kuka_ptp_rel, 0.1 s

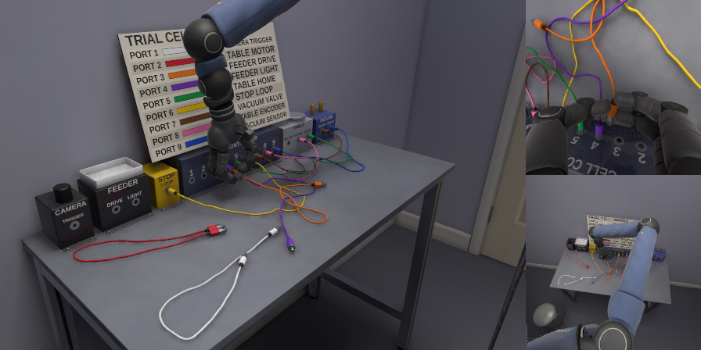R joints 94 38 -121 94 -75 -2 79, 746 -351 53, -10 -23 -97, 38 89 -25, 4, tips 0 -15 159, 15 9 159, -15 12 160. Torso joints 790. Camera 329 552 505, 33 -85 -41, -93 -36 0

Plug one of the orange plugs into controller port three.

PTP_REL {A1 -0.33, A2 -0.69, A3 0.04, A4 -1.40, A5 0.00, A6 0.22, A7 -0.75}
GRIP(0.0)
SET_thumb({thumb_x 0.0, thumb_y -2.0, thumb_z 1.6})
SET_index({index_x 0.0, index_y 1.4, index_z 1.4})
SET_middle({middle_x 0.0, middle_y 2.8, middle_z 1.9})
